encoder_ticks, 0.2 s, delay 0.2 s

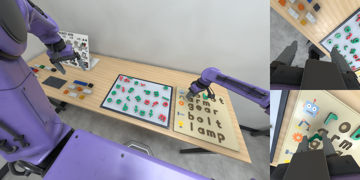R joints 107 42 58 84 -50 -84 22, 572 -253 55, 0 1 -100, 62 -79 -1, 39. L joints 164 -9 -44 109 41 -78 7, 380 460 269, 0 0 -100, 56 -83 0, 94. Torso joints 705. Base. Camera 120 22 603, 56 18 -81, 31 -95 0
3262,2521,2706,3001,1481,1091,2300,39,3919,1948,1545,3293,2510,1158,2122,94,705,0,0,2048

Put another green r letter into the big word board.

3216,2602,2738,2956,1444,1071,2019,36,3919,1948,1545,3293,2510,1160,2121,94,705,0,0,2048
